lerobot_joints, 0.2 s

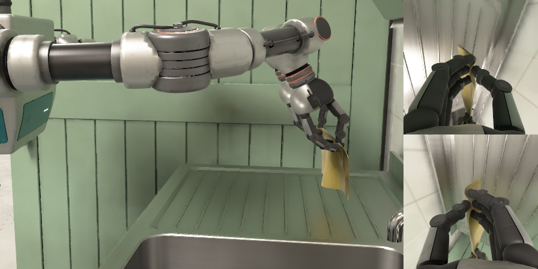R joints 91 12 -82 55 -115 78 49, 777 -73 158, 48 -4 -87, -87 7 -49, 1, tips 0 -9 146, 23 2 146, 0 10 148, -23 3 147. L joints 87 19 -74 57 -117 77 33, 789 120 158, 48 -4 -88, 87 -7 48, 1, tips 0 10 146, 23 -3 146, 0 -9 148, -23 -2 147. Torso joints 709. Base. Camera 435 -1210 380, 5 98 -18, 100 -5 1
{"right_j1.pos": 91.2, "right_j2.pos": 12.2, "right_j3.pos": -81.9, "right_j4.pos": 55.2, "right_j5.pos": -115.4, "right_j6.pos": 77.9, "right_j7.pos": 48.5, "right_grip.pos": 1, "right_thumb_x.pos": 0.0, "right_thumb_y.pos": -9.3, "right_thumb_z.pos": 145.7, "right_index_x.pos": 23.0, "right_index_y.pos": 2.4, "right_index_z.pos": 146.2, "right_middle_x.pos": 0.0, "right_middle_y.pos": 9.7, "right_middle_z.pos": 147.8, "right_ring_x.pos": -23.0, "right_ring_y.pos": 2.8, "right_ring_z.pos": 147.0, "left_j1.pos": 86.8, "left_j2.pos": 18.6, "left_j3.pos": -73.6, "left_j4.pos": 57.0, "left_j5.pos": -116.6, "left_j6.pos": 76.7, "left_j7.pos": 32.6, "left_grip.pos": 1, "left_thumb_x.pos": 0.0, "left_thumb_y.pos": 9.6, "left_thumb_z.pos": 145.7, "left_index_x.pos": 23.0, "left_index_y.pos": -2.8, "left_index_z.pos": 145.9, "left_middle_x.pos": 0.0, "left_middle_y.pos": -8.8, "left_middle_z.pos": 147.6, "left_ring_x.pos": -23.0, "left_ring_y.pos": -2.4, "left_ring_z.pos": 146.9, "t1.pos": 709.4, "forward.pos": 0.0, "left.pos": 0.0, "turn_left.pos": 0.0}

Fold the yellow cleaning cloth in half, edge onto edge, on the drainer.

{"right_j1.pos": 91.0, "right_j2.pos": 12.8, "right_j3.pos": -82.1, "right_j4.pos": 56.7, "right_j5.pos": -115.7, "right_j6.pos": 78.0, "right_j7.pos": 49.5, "right_grip.pos": 0, "right_thumb_x.pos": 0.0, "right_thumb_y.pos": -2.3, "right_thumb_z.pos": 142.7, "right_index_x.pos": 23.0, "right_index_y.pos": 1.8, "right_index_z.pos": 146.1, "right_middle_x.pos": 0.0, "right_middle_y.pos": 4.5, "right_middle_z.pos": 145.8, "right_ring_x.pos": -23.0, "right_ring_y.pos": -1.9, "right_ring_z.pos": 145.4, "left_j1.pos": 86.4, "left_j2.pos": 19.5, "left_j3.pos": -73.8, "left_j4.pos": 59.0, "left_j5.pos": -116.8, "left_j6.pos": 76.8, "left_j7.pos": 33.7, "left_grip.pos": 0, "left_thumb_x.pos": 0.0, "left_thumb_y.pos": 3.6, "left_thumb_z.pos": 143.4, "left_index_x.pos": 23.0, "left_index_y.pos": -2.6, "left_index_z.pos": 145.9, "left_middle_x.pos": 0.0, "left_middle_y.pos": -2.7, "left_middle_z.pos": 145.3, "left_ring_x.pos": -23.0, "left_ring_y.pos": 0.7, "left_ring_z.pos": 144.9, "t1.pos": 709.4, "forward.pos": -0.1, "left.pos": -0.2, "turn_left.pos": 0.0}
